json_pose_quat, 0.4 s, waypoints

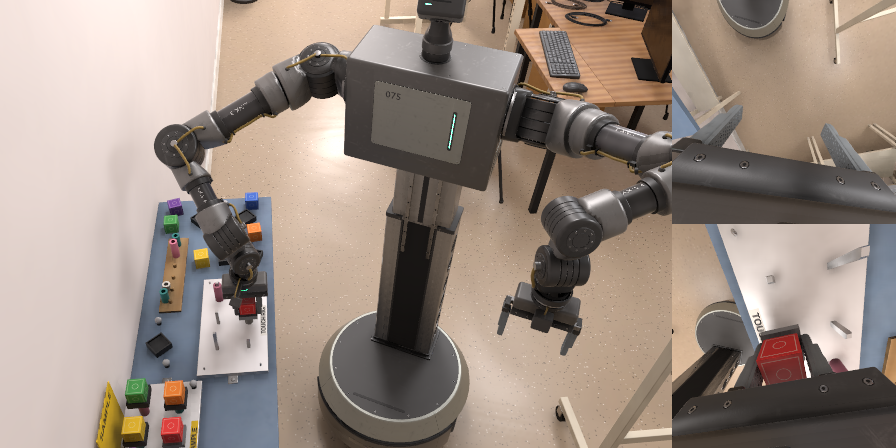R 415 -322 66, 0 0 -100, 47 -88 0, 47. L 465 352 371, 0 0 -100, 0 100 0, 110. Base. Camera 1271 253 1359, -67 -26 -70, -38 93 2
{"right": {"position": [0.415, -0.322, 0.066], "rotation": [0.002, 0.970, 0.244, 0.000], "gripper": 0.047}, "left": {"position": [0.465, 0.352, 0.371], "rotation": [0.000, 0.000, -1.000, 0.000], "gripper": 0.110}, "base": [0.000, 0.000, 0.000]}

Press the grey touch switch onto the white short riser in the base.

{"right": {"position": [0.414, -0.324, 0.062], "rotation": [-0.004, 0.971, 0.239, -0.003], "gripper": 0.037}, "left": {"position": [0.465, 0.351, 0.371]}}
